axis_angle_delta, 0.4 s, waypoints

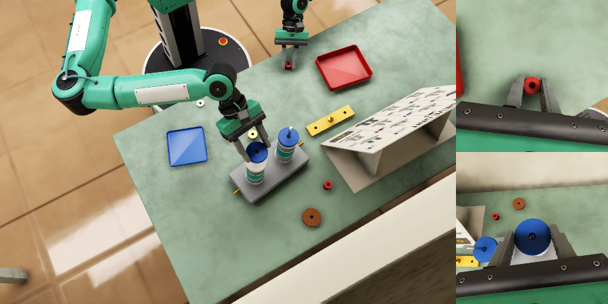R 760 -137 261, 67 7 -74, 11 -99 0, 56. L 466 190 19, 55 -39 -74, -57 -82 0, 25. Base. Camera 1042 -342 1155, -33 15 -93, 51 86 -5

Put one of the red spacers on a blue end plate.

right position: 0.0 0.0 -0.6; rotation: 0.24 -0.12 -0.96 0.5; gripper: 4.6
left position: 0.0 0.1 0.0; rotation: 0.24 -0.41 0.88 0.6; gripper: 0.0
base: 0.0 0.0 0.0
